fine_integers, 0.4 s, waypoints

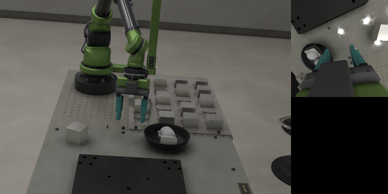R 462 135 92, 24 -2 -97, -19 -98 -3, 64. Camera 1815 90 733, -92 6 -39, 3 100 8
46233,13453,9218,-30990,3046,-3753,6442

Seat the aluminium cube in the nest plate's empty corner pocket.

45835,-2974,7398,-30723,6581,20,6442
